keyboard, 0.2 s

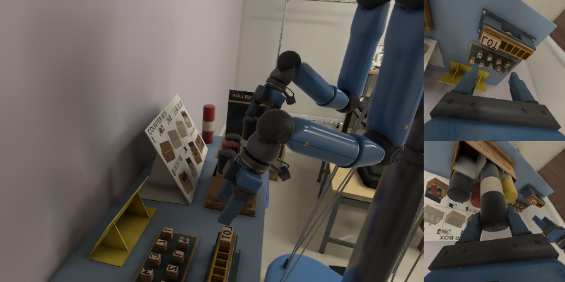R 156 343 856, -44 85 -29, 54 0 -84, 56. L 54 422 522, -39 92 -1, 3 0 -100, 68. Camera 626, 3 44 90, 100 -6 0

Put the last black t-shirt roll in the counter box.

R> f28 x10
